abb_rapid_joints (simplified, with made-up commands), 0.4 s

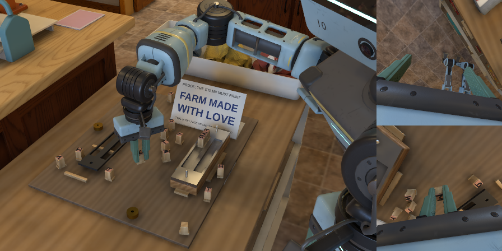R joints 138 51 -109 98 -84 80 -59, 552 -297 62, 1 -1 -100, 97 25 1, 15. L joints 161 59 -86 108 121 -115 57, 415 307 329, 0 0 -100, 0 -100 0, 110. Torso joints 278. Base. Camera 630 496 737, -20 -78 -59, -97 23 2
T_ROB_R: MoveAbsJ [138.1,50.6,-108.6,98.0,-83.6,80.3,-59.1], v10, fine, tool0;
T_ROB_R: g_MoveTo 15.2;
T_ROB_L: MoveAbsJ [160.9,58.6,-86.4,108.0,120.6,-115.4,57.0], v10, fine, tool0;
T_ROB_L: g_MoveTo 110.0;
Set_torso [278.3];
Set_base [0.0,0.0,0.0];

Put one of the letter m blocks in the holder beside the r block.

T_ROB_R: MoveAbsJ [146.4,64.2,-110.1,123.6,-85.3,84.8,-8.6], v300, fine, tool0;
T_ROB_R: g_MoveTo 9.3;
T_ROB_L: MoveAbsJ [160.8,58.7,-86.5,108.0,120.6,-115.3,57.0], v10, fine, tool0;
Set_base [-0.2,0.0,0.0];
